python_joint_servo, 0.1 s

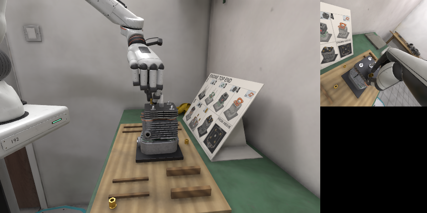R joints -34 12 113 -63 72 92, 548 169 1007, 0 0 -100, 59 -80 0, 8, tips 21 45 177, 22 88 178, 9 62 103, -13 56 90, -31 57 81. Torso joints 548. Base. Camera 686 -410 1144, -18 94 -28, 98 18 -1
arm.servo_j([-0.591, 0.216, 1.975, -1.102, 1.249, 1.599])
arm.gripper.move(0.008)
arm.move_thumb(0.021, 0.045, 0.177)
arm.move_index(0.022, 0.088, 0.178)
arm.move_middle(0.009, 0.062, 0.103)
arm.move_ring(-0.013, 0.056, 0.090)
arm.move_little(-0.031, 0.057, 0.081)
torso.move(0.548)
base.move(0.000, 0.000, 0.000)

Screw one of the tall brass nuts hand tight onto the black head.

arm.servo_j([-0.592, 0.215, 1.975, -1.103, 1.251, 1.602])
arm.gripper.move(0.009)
arm.move_index(0.022, 0.087, 0.178)
arm.move_middle(0.009, 0.061, 0.104)
arm.move_ring(-0.013, 0.056, 0.092)
arm.move_little(-0.030, 0.056, 0.083)
